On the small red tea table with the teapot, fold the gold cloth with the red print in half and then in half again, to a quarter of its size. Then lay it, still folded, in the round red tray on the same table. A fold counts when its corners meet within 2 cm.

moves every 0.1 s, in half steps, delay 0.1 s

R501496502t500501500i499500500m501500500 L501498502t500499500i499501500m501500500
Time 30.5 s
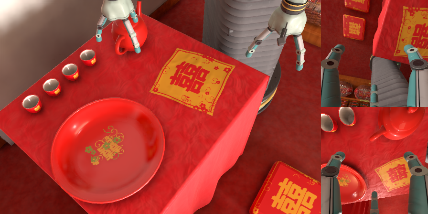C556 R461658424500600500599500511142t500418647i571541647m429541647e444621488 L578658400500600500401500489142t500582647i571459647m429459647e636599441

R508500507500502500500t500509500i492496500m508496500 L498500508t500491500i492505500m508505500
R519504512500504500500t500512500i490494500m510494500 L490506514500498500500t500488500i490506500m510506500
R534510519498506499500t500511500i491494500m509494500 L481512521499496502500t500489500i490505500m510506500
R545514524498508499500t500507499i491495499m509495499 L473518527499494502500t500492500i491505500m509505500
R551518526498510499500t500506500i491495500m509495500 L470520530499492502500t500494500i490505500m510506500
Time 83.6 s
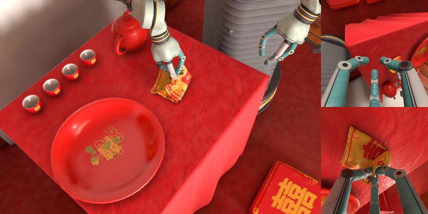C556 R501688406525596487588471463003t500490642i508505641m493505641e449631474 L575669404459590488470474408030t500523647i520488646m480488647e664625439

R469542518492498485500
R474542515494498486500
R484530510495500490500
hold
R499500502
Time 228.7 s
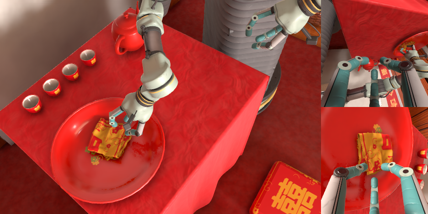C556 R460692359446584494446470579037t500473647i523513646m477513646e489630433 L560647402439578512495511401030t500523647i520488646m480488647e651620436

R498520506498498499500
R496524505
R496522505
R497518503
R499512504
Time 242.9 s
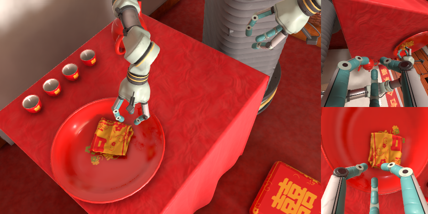C556 R466687365473593476419492559039t500473646i524514647m476514646e468626449 L560647402439578512495511401030t500523647i520488646m480488647e651620436

hold
hold
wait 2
R498502499501506504500t500501500i498499499m501499500
R494508494502510507500t500505499i493496498m506496498
R486518490504516514500t500501500i498499500m501499500
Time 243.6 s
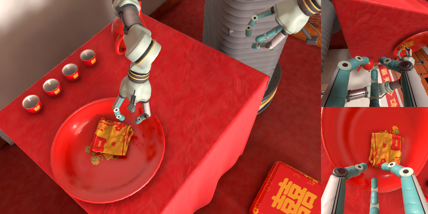C556 R466686365473593476420491559039t500472646i524514647m476514646e468625448 L560647402439578512495511401030t500523647i520488646m480488647e651620436

R483522486505520516500t500505498i494496498m506496498
R481526486505522518500t500500501i502501501m499501501
R483528486505520516500
R486532491t500498501
R491532495502506507500
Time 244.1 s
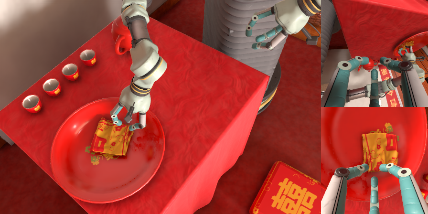C556 R462692362460590485431480569032t500475646i520512646m479512646e477628441 L560647402439578512495511401030t500523647i520488646m480488647e651620436

R496528501
R499520502
R501510504
hold
hold
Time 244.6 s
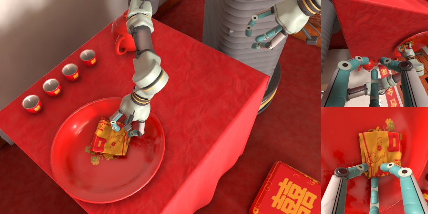C556 R460699361456589487433478571034t500475646i522512646m478513646e480632438 L560647402439578512495511401030t500523647i520488646m480488647e651620436

hold
R501498502
R501502502
R503506503
R503506503
R503506505
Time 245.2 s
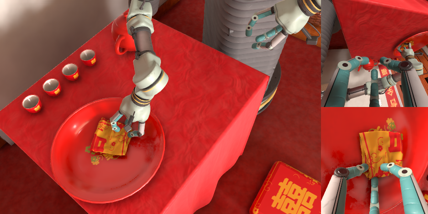C556 R460699361456589487433478571034t500475646i522512647m479513646e481633438 L560647402439578512495511401030t500523647i520488646m480488647e651620436

hold
R501504504
Rt500498501m498499501
R499504502
R497504497m497498501
R497504491t500497502
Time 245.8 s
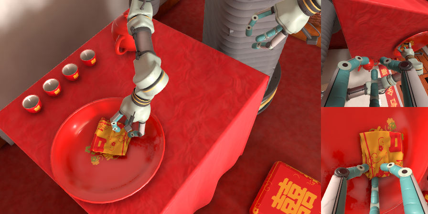C556 R460700360457589487433478571033t500476646i522512647m480513646e481633438 L560647402439578512495511401030t500523647i520488646m480488647e651620436

R495504488500500500500
R496504486t500496502
R494504486m496499501
R494504486t500495501
R495504488
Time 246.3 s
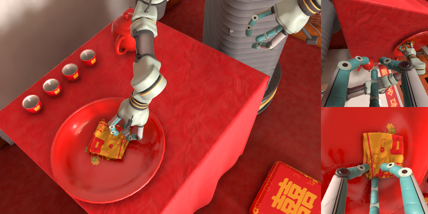C556 R459700357457589487433478571033t500477646i522512647m479513646e485634435 L560647402439578512495511401030t500523647i520488646m480488647e651620436

R497504491t500494501
Rt500495502m496499502
Rt500495502
hold
R501504504
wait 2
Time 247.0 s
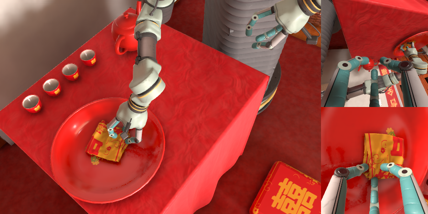C556 R459699355457589487433478571034t500475647i522512647m478513647e490636433 L560647402439578512495511401030t500523647i520488646m480488647e651620436

R502506507m496499501 L501498502
R501506509t500501500i497498499m503498499
R503506511t500506498i492495497m508495497
R503508511t500511496i487493494m513492494
R502506513t500510496i488493494m512493494
R500502513t500507498m509495496
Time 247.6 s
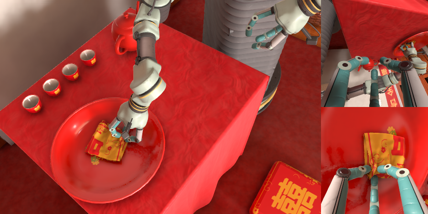C556 R459701356457589487433478571014t500483643i512507643m488507643e488636434 L560647402439578512495511401030t500523647i520488646m480488647e651620436

R502498513i495497499
Rt500503500
R503498509t500503499i496497499m504498499
R503500509t500504499i495497498
R503500511t500504499m505497498
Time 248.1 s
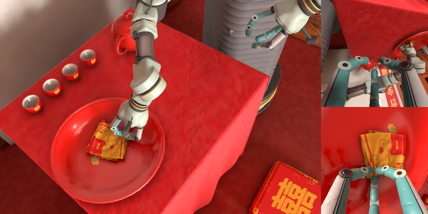C556 R459701357457589487433478571006t500487643i509506642m491505642e486635435 L560647402439578512495511401030t500523647i520488646m480488647e651620436

R501500511t500504499m506497498
R501500511t500504499i495496498
R501500509
Rt500505499i494496497m507497497
Rm507496496
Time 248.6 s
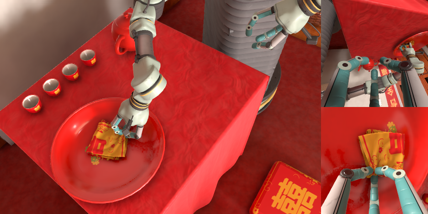C556 R459701358457589486433478571005t500488644i508505643m491505643e484635436 L560647402439578512495511401030t500523647i520488646m480488647e651620436

Rt500505498m508496496
Rt500505498i493495497
R500502506
Rt500506498i493495496
hold
Rm509495496
hold
Rt500506497m509495495
Ri492495495
R501500504t500506498i494495497m508496496
R501496504t500501500i499498499m503499499
R501490504t500494502i506503502m495503502
R501484504t500492502i509504502m492505502
R503474505t500489502i512506503m489506502
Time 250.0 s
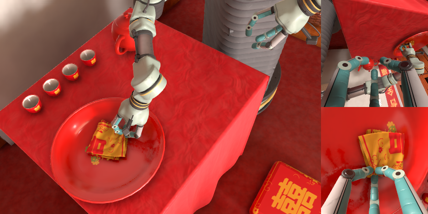C556 R459700358457589487433478571010t500486645i510507645m490506645e484634436 L560647402439578512495511401030t500523647i520488646m480488647e651620436

R506462506i508504501m492504501
R514450509t500494500i506503500m494503500
R524444516i503502500
R531444520t500495500i505503500m495503500
R532452525
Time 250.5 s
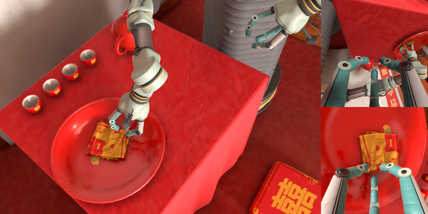C556 R462692360457589487433478571033t500475647i521512646m479512646e480627438 L560647402439578512495511401030t500523647i520488646m480488647e651620436

R527466521t500498500
hold
R506492506
hold
hold
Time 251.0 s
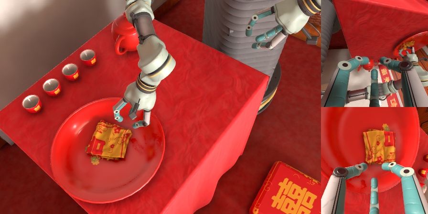C556 R466687362457589487433478571040t500472647i525514646m476514646e479624440 L560647402439578512495511401030t500523647i520488646m480488647e651620436

R482506490500490500500t500496500i503502500m497502500
R465518477502482501500
R454530471502478501500
R462532474501480502500
R475526486
R491518495
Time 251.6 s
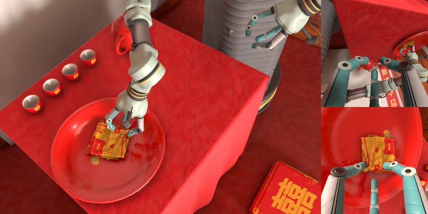C556 R458692357458589483425477562047t500468647i527516646m473516646e481630438 L560647402439578512495511401030t500523647i520488646m480488647e651620436

R499506502
hold
hold
R501498504
R501504504
R503510505
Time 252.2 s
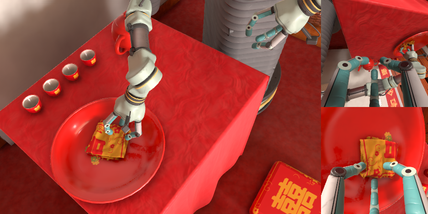C556 R457694356458589482424477561048t500468647i528516646m473516646e482631438 L560647402439578512495511401030t500523647i520488646m480488647e651620436

R503512503
R503510503
R501508502
R503506505
R503504505
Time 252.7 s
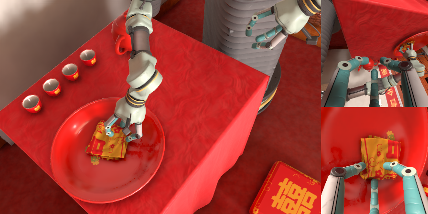C556 R457697356458589482425477561048t500468647i528516646m473516646e482633437 L560647402439578512495511401030t500523647i520488646m480488647e651620436

R503502505
R501502502
R501502502
hold
hold
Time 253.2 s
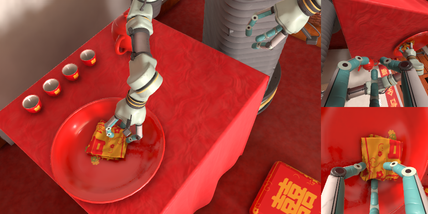C556 R457699356458589482424477561047t500469646i528516646m473516646e482634437 L560647402439578512495511401030t500523647i520488646m480488647e651620436

R501500504
R501502502t500502500i498498500m502499500
R503502505t500504499i495497499m505497499
R501502509t500508498i490494497m510494497
R501502511t500511497i486492495m514492495
R500500513500500500500m512493495
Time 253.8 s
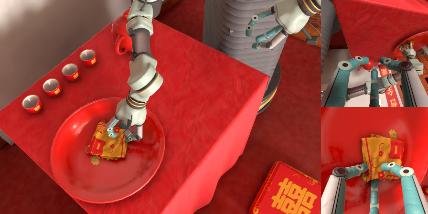C556 R458700357458589482424477561032t500476645i521512645m480512645e482634437 L560647402439578512495511401030t500523647i520488646m480488647e651620436

R503498511t500507498i492495497m508495497
R503496511t500502501i499499501m501499501
R503496511t500498502i503502503m496502503
R503496511t500499502i503502503m497502503
R501496511i501501501m499500501
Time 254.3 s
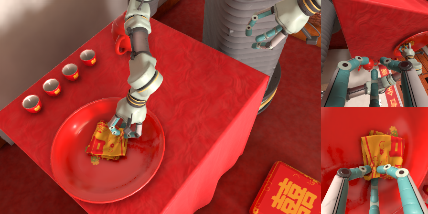C556 R458700358458589482424477561017t500482644i514508644m486508643e480634439 L560647402439578512495511401030t500523647i520488646m480488647e651620436

R501498511t500501500i499500500m501499500
Rt500502500i498499500m502499500
Rm502499500
Ri498499499m502499500
Rt500502500i497498499m502499499
Rt500501500i498499500m501499500
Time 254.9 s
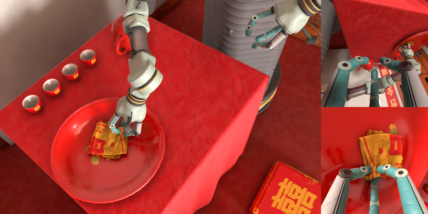C556 R457700360458589482424477561012t500485644i512507644m488507644e478633440 L560647402439578512495511401030t500523647i520488646m480488647e651620436

Rm501499500
Rt500501500
hold
R503492505t500499501i501501501m499501501
R503488505t500494502i505503502m495503502
R502486507t500491502i508505502m491505502
R501484509t500494501i506504501m493504501
R501480511t500493501i508504501m492504501
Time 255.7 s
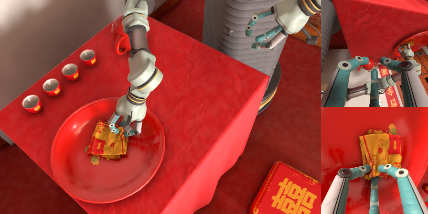C556 R458699360458589482424477561026t500478646i518511646m482510646e477632441 L560647402439578512495511401030t500523647i520488646m480488647e651620436

R502474513t500496500i504502500m496502501
R504460514t500494500i506503500m495503501
R509448513
R512438510
R514442510
